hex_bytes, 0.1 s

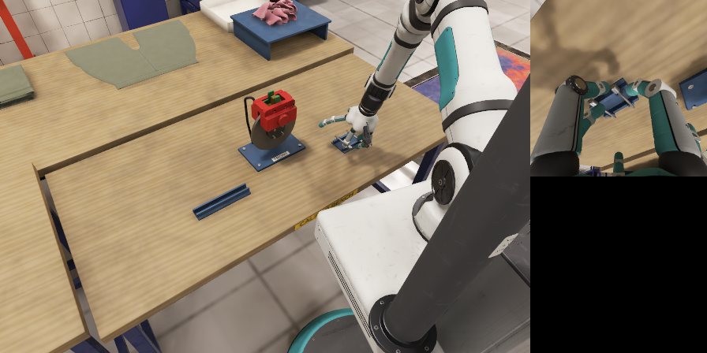R 287 827 927, -13 97 20, -54 -24 81, 158, tips 0 -35 146, 29 -9 147, 67 92 131, -69 95 130, -29 -10 146. Base. Camera 892, -1 74 67, 100 2 0

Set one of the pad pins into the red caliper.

7FE7F781880080080000B800800800800800800800800800800800800800800800800800800
